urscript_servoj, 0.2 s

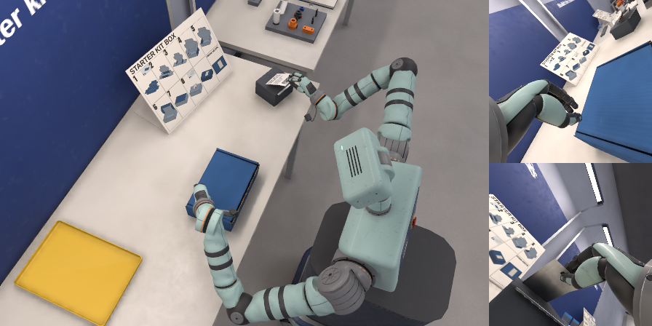R joints 8 106 -33 124 -18 -92 169, 517 -489 934, 88 -31 -37, 35 -13 93, 0, tips 13 34 104, 19 41 105, 3 43 105. L joints 59 36 -11 108 85 -95 32, 595 102 941, 20 -23 -95, -69 66 -31, 8, tips 12 -29 105, 17 -50 105, 4 -50 105. Torso joints 142. Base. Camera 234 584 2137, 21 -47 -86, -91 -41 0
servoj([0.1471, 1.8582, -0.5769, 2.1557, -0.3055, -1.6000, 2.9457]) # right
rq_move(255) # right
set_thumb([0.013, 0.034, 0.104]) # right
set_index([0.019, 0.041, 0.105]) # right
set_middle([0.003, 0.043, 0.105]) # right
servoj([1.0339, 0.6197, -0.1932, 1.8807, 1.4763, -1.6589, 0.5633]) # left
rq_move(228) # left
set_thumb([0.012, -0.029, 0.105]) # left
set_index([0.017, -0.050, 0.105]) # left
set_middle([0.004, -0.050, 0.105]) # left
set_torso([0.142])
set_base([0.000, 0.000, 0.0000])

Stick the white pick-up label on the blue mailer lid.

servoj([0.1438, 1.8912, -0.5690, 2.1714, -0.2906, -1.6133, 2.9668]) # right
rq_move(254) # right
set_thumb([0.015, 0.048, 0.098]) # right
set_index([0.017, 0.031, 0.101]) # right
set_middle([0.003, 0.038, 0.102]) # right
set_index([0.017, -0.050, 0.106]) # left
set_base([0.000, 0.000, 0.0001])
